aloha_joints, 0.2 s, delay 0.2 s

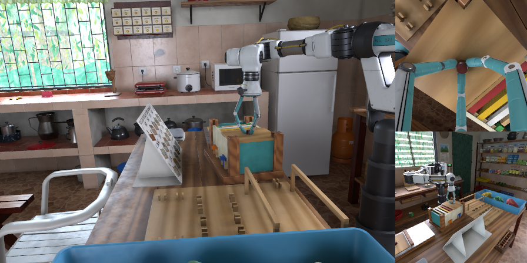R joints 82 77 -86 118 -95 86 -47, 396 -313 179, 3 0 -100, -1 -100 0, 16, tips 0 -14 199, 14 8 199, -12 7 198. Torso joints 420. Base. Camera 1018 672 496, -36 -90 -26, -92 38 -4
[1.431, 1.336, -1.498, 2.068, -1.666, 1.501, -0.828, 0.09, 0.000, -0.014, 0.199, 0.014, 0.008, 0.199, -0.012, 0.007, 0.198, 0.420, 0.000, 0.000, 0.000]

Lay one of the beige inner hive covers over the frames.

[1.450, 1.341, -1.481, 2.075, -1.643, 1.532, -0.828, 0.12, 0.000, -0.017, 0.199, 0.016, 0.010, 0.199, -0.014, 0.009, 0.199, 0.420, 0.000, 0.000, 0.000]
